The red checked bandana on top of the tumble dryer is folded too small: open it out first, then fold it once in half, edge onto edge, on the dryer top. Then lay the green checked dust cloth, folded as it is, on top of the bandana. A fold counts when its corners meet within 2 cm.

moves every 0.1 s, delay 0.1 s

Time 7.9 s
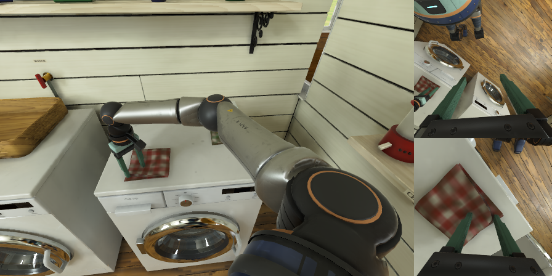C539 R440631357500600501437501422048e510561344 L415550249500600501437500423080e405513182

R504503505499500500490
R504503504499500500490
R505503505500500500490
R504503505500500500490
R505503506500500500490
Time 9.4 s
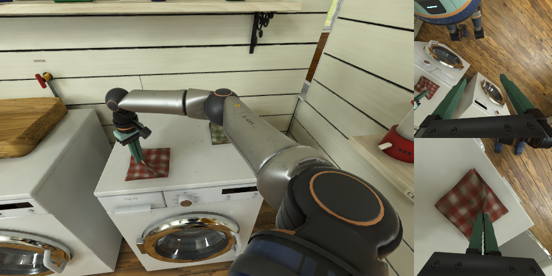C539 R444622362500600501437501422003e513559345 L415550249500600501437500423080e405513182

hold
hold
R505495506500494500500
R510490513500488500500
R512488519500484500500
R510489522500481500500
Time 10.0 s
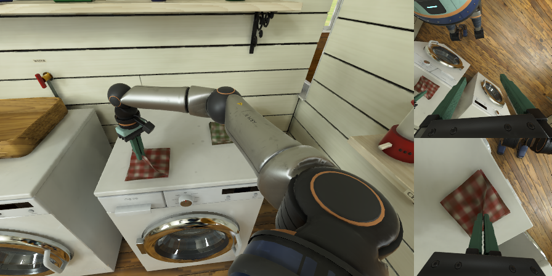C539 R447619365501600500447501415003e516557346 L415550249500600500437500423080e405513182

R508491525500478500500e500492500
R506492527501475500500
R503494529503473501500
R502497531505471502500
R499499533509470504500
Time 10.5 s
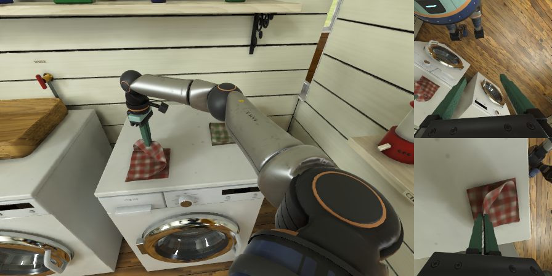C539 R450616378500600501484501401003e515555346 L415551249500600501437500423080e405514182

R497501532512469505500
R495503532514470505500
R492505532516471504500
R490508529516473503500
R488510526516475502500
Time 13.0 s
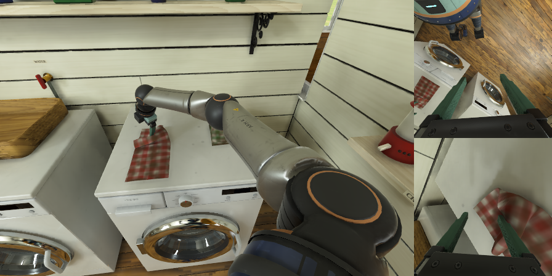C539 R437620408473587541563548439070e514562345 L415551249500600500437500423080e405514181

R501479460490525501500
R502486455490526501500
R501490454490525501500e498489499 Le500500501
R500495452489525502500e495491499
R501499452489525501500
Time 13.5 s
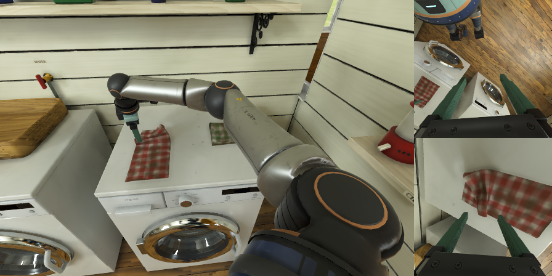C539 R437611386488593534526536410070e514554345 L415552249500600500437500423080e405514182

R501503453489525501500
R501505455489525501500
R501508458489525501500
R501511462490525501500
R500515467489526502500
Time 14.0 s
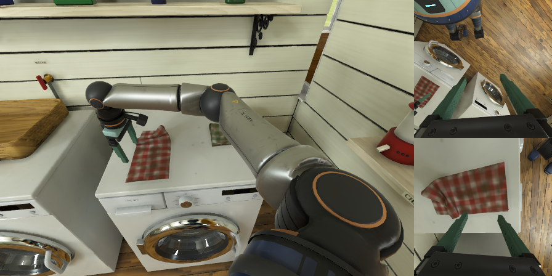C539 R438615360499599517475516405070e510556344 L415553249500600500437500423080e404514181

R500517472489526502500e496509499
R500519482490525501500e499507499
R500518490491523501500
R500510496494514501500
R500504498
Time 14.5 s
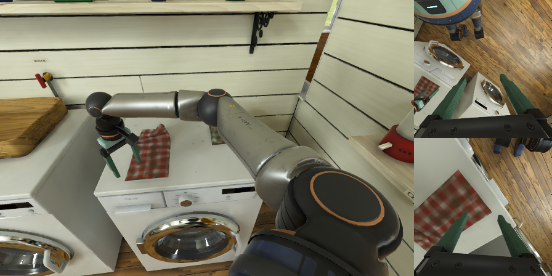C539 R438621351501600501439501421070e510558344 L415550249500600501437500423080e405513182

hold
R500501500500500500500
R500502501
R502512502
R504523502501500499500
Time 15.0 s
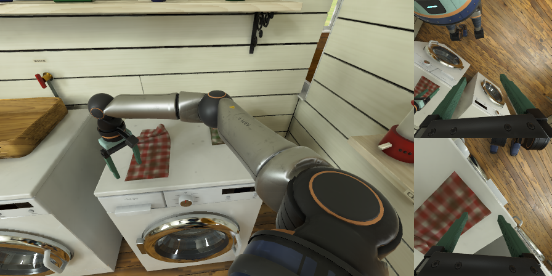C539 R439624351500600500438500422070e510560344 L415551249500600501437500423080e405513182

R503523502
R500516500
R500510500
R500506500
R500503500
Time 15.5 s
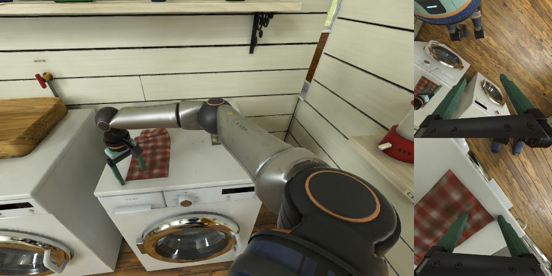C539 R439631351501600501438502422070e510564343 L415551249500600501437500423080e405513182

hold
hold
R502503503499500500488
R503503505499500500476
R505503506
R504503504500500501490
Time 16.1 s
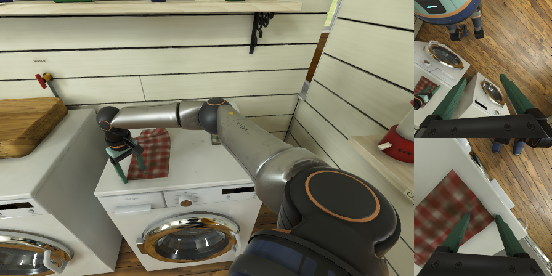C539 R440631353502600501437502422055e510564343 L415551249500600501437500423080e405513182

R504503504499500501490
R504503504499500500490
R505503505499500500490
R504503505500500500490
R505503505500500500490
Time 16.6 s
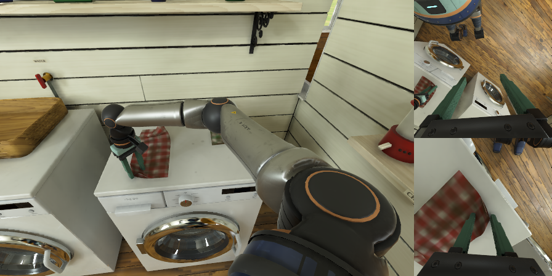C539 R442631355501600501437502422031e512564344 L415551249500600501437500423080e405513182

R505503505499500500490
R505503505499500500490
R504503504500500500491
R503502503500500500492
R502500502500500500495
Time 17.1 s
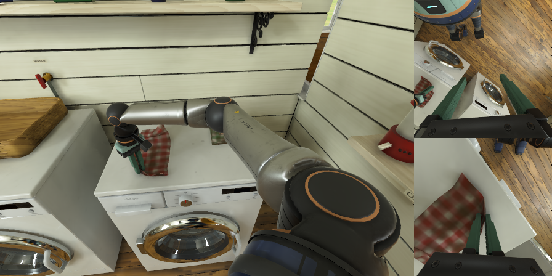C539 R444631357501600501438502422007e514564345 L415551249500600501437500423080e405513182

R501492501
R500484500
R500479500
R500480500
R500487500
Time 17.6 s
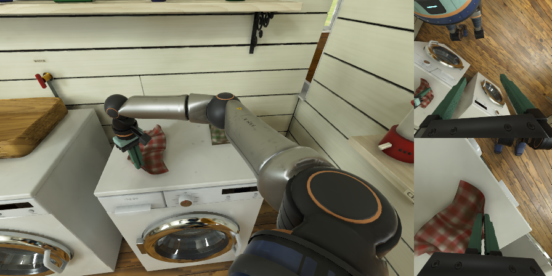C539 R445624358501600501438502422004e515561345 L415551249500600500437500423080e405513182

hold
hold
hold
R497508497e497499499
R495515494
R495512494
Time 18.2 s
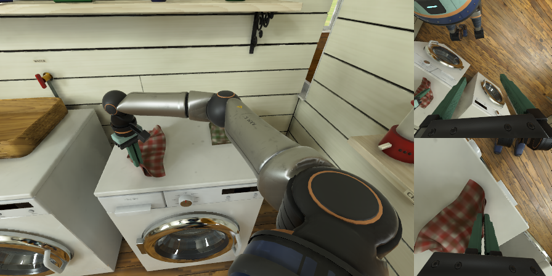C539 R444624357501600501438502422004e514560345 L415551249500600501437500423080e405513182

R497505496499500500540
R498499497499500500540
R498495497500500501540
R497494497500500501540
R498494498500500500540
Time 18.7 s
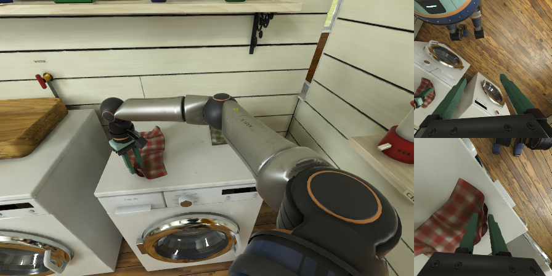C539 R442626355501600501438501422027e513561345 L415551249500600500437500423080e405514182

R498494497500500500534
R498494497
R498494497499500500500
R498494497
R498496499
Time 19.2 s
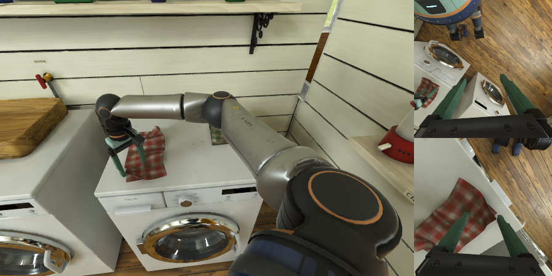C539 R441623353501600500438501422070e512560345 L415551249500600501437500423080e405514182

hold
hold
hold
R497506495500495500500
R494513491500490500500
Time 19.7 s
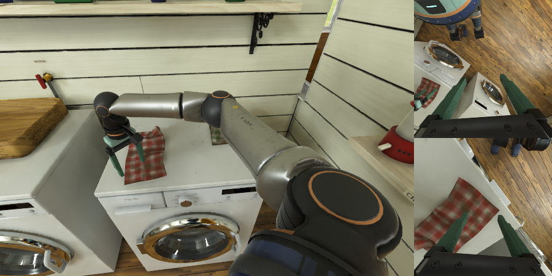C539 R441622353501600500438500421070e512560344 L415551249500600500437500423080e405514182

R493516490500488500500
R493515491500489500500
R496514494
R499513498
R500511500
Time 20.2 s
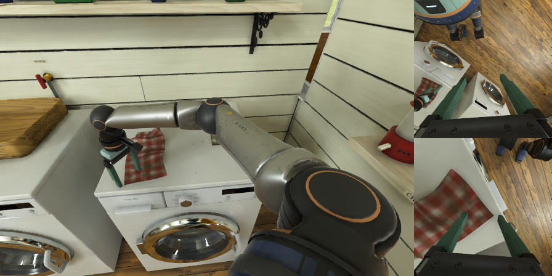C539 R438630349501600500452500412070e509563343 L415551249500600501437500423080e405514182

R500506500
R500503500
R500503500500499500500
hold
hold
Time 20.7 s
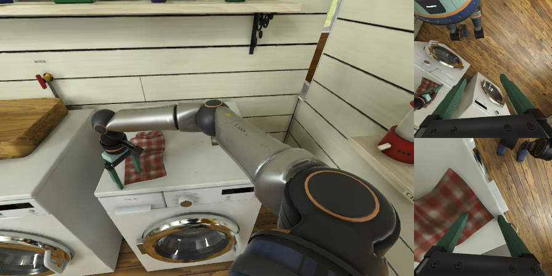C539 R438632349501600501452501412070e508564343 L415551249500600501437500423080e405514182

hold
R501503502499500501488
R502503505499500501476
R503503506
R503503505499500500490
R503503505499500500490
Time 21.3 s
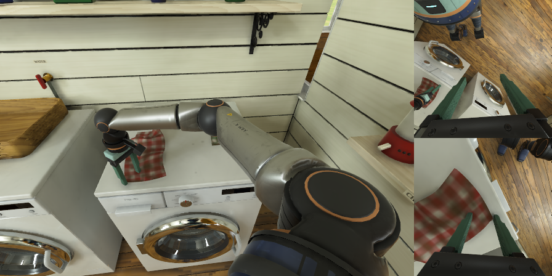C539 R438632351500600501452501412046e509564343 L415551249500600501437500423080e405514182

R504503506500500500490
R504503506500500500490
R504502505499500500490
R504502506499500500490
R504503505499500500490
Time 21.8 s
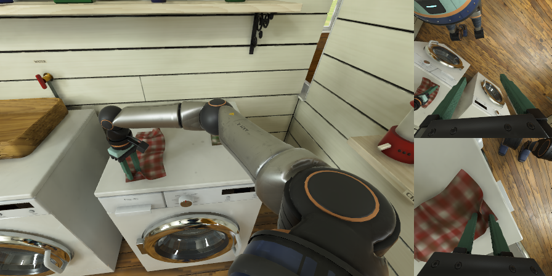C539 R440632354500600500452500412023e511564344 L415551249500600501437500423080e405514182

R504503506500501500490
R503502505500500500492
R503501504500500500494
R502499502
R501492500500500500495
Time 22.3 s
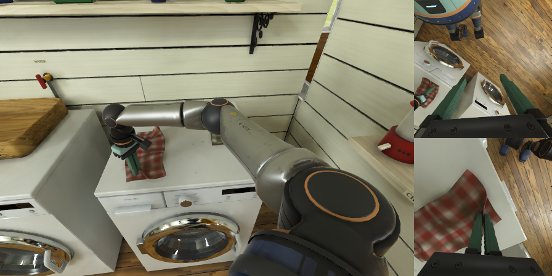C539 R441632356500600501452501412004e512564344 L415551249500600501437500423080e405514182

R500483500
R500478500e500486502
R500480500e501489501
R500488500e501495500
R500496500499500500500e499498500
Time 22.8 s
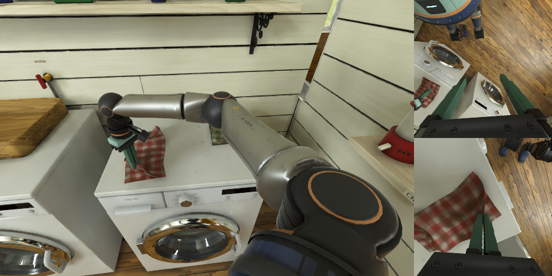C539 R441623356500600501452501412002e512561345 L415551249500600501437500423080e405514182

R500501500
hold
hold
R505494507500506500500
R510490514500512500500
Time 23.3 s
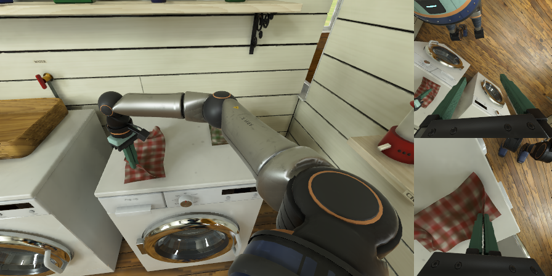C539 R442623356500600500452500412002e512560345 L415551249500600501437500423080e405514182

R514488517500516500500
R518489517500519500500
R523491517500522500500
R526493516499525500500
R528494514499528500500
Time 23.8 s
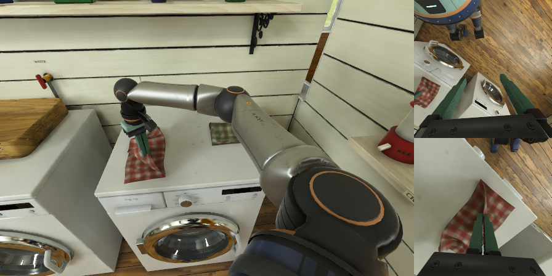C539 R452617365500600500424500435002e520558347 L415551249500600501437500423080e405514182

R530496512500529500500e528496505
R533499510500530499500
R534501508499530500500
R534504506499530500500
R533506504499529500500
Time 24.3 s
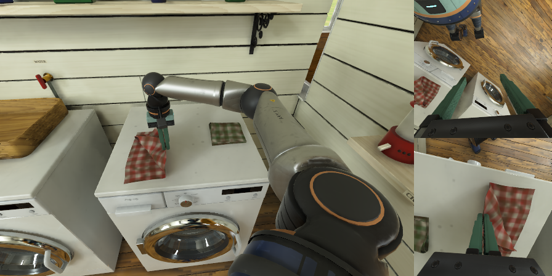C539 R469616371500600500401500484002e536557349 L415551249500600501437500423080e405514182

R532508501499528499500
R531510498500526499500
R529512496500524500500
R526513494500521500500
R522514493499518500500
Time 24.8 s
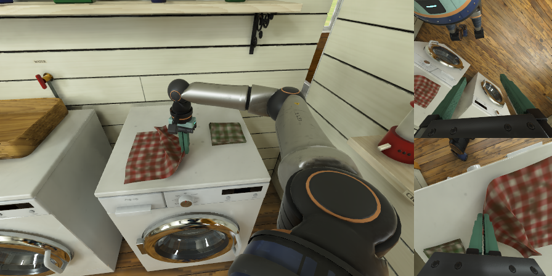C539 R487622370500600500407500536002e555559348 L415551249500600501437500423080e405514182

R517514492499514500500
R512511493500508500500
R507506496500502500540
R503501498500500500540
R501498499500500500540
